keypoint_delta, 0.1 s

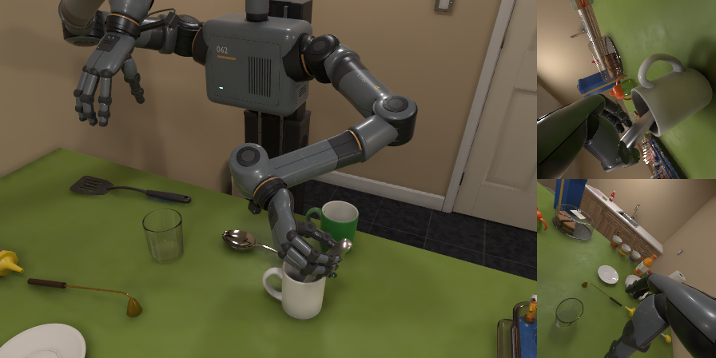R -285 319 773, 0 100 0, -42 0 -91, 96, tips 17 -13 122, 29 106 124, 6 107 125, -18 107 121. L 112 493 547, 91 35 -23, 28 -10 96, 37, tips 17 -20 124, 26 -73 125, 6 -73 124, -15 -73 121. Camera 628, 1 53 85, 100 -2 0

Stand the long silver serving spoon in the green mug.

R500500500 L490494503501500505498501495t500503500i500496500m500496500r500496500
